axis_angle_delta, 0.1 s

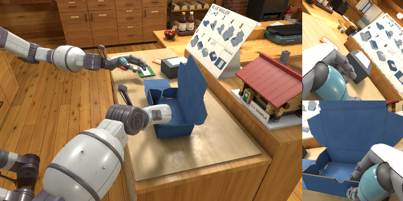R 721 -125 856, 8 71 -70, 99 -11 0, 0, tips 21 48 152, 29 66 154, 6 66 153. L 758 261 872, 74 -62 -26, -63 -78 7, 44, tips 21 -26 153, 30 -90 154, 6 -90 154. Base. Camera 538 -760 1388, 21 79 -57, 96 -26 -1

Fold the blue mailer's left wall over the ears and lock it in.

right position: -0.9 2.3 0.0; rotation: 0.41 -0.04 -0.91 2.7; thumb: 0.2 2.5 -1.1; index: 0.0 -1.7 -0.7; middle: 0.0 -0.9 -0.5
left position: 0.0 0.0 -0.1; gripper: 4.4; thumb: 0.0 0.0 0.0
base: 0.0 0.0 0.0
